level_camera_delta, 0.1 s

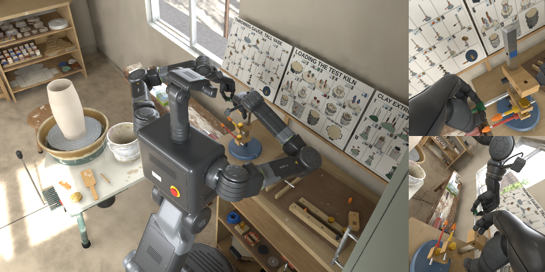R 165 996 1268, 15 94 30, -38 -23 90, 55, tips 15 12 125, 24 82 126, 7 82 126, -10 40 67, -21 39 59. L 119 1032 1419, 14 97 -21, -83 0 -55, 5, tips 16 -33 124, 16 -60 125, 7 -45 63, -10 -43 56, -22 -42 50. Base. Camera 1315, 0 67 74, 100 0 0

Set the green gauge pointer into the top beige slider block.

R548489481489505505499t500500500i500500500m500500500r500501499l501500500 L506499491500500500495t501487496i501512496m500500500r500500500l500500500 B500500500
